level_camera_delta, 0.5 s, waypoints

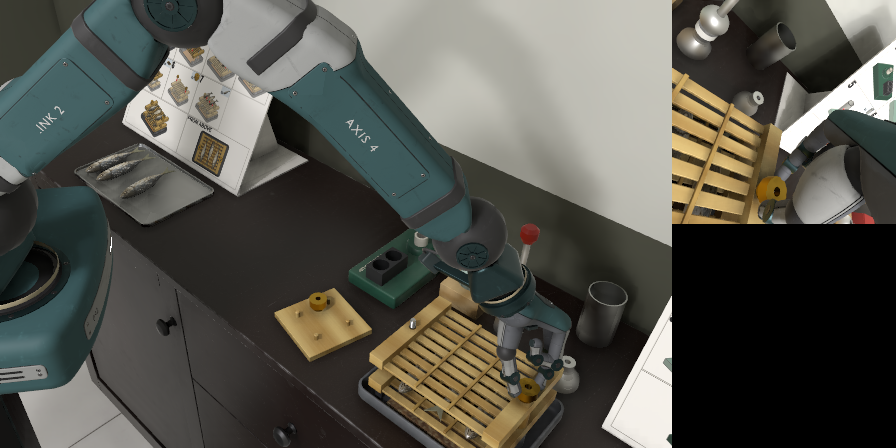R 235 632 533, -1 95 -31, 93 13 35, 12, tips 14 27 124, 15 64 125, 7 45 63. Base. Camera 1597, 0 60 80, 100 -1 0

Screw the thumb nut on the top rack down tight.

R500500499518530504488t505511497i502488497m500500500 B500500500
